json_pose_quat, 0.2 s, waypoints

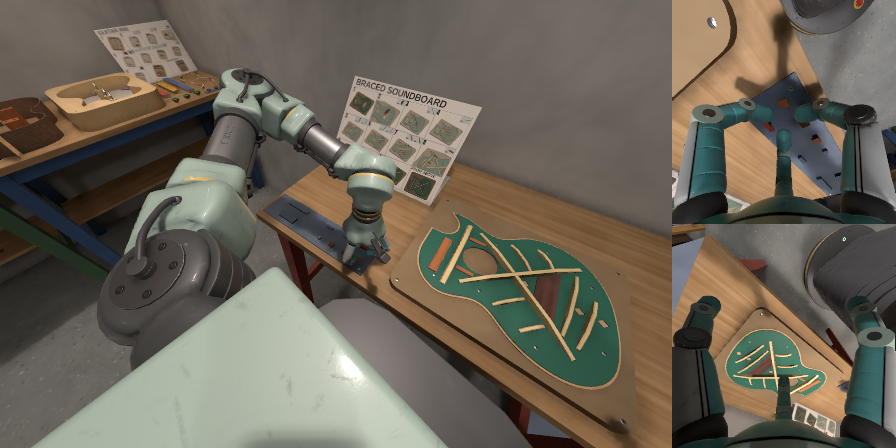R 332 -300 219, 0 0 -100, -35 94 0, 142, tips 0 -82 147, 71 41 147, -71 41 147. L 343 232 41, 0 0 -100, -100 -8 0, 26, tips 0 21 133, 18 -11 133, -18 -11 133. Base. Head 45 50. Camera 79 54 530, 45 46 -77, 71 -71 0
{"right": {"position": [0.332, -0.300, 0.219], "rotation": [0.001, -0.176, 0.984, 0.002], "gripper": 0.142, "thumb": [0.000, -0.082, 0.147], "index": [0.071, 0.041, 0.147], "middle": [-0.071, 0.041, 0.147]}, "left": {"position": [0.343, 0.232, 0.041], "rotation": [0.000, -0.734, 0.680, 0.002], "gripper": 0.026, "thumb": [0.000, 0.021, 0.133], "index": [0.018, -0.011, 0.133], "middle": [-0.018, -0.011, 0.133]}, "base": [0.000, 0.000, 0.000], "head": [0.785, 0.870]}

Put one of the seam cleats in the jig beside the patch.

{"left": {"position": [0.343, 0.232, 0.028], "rotation": [0.000, -0.706, 0.708, 0.003], "index": [0.018, -0.010, 0.133]}}
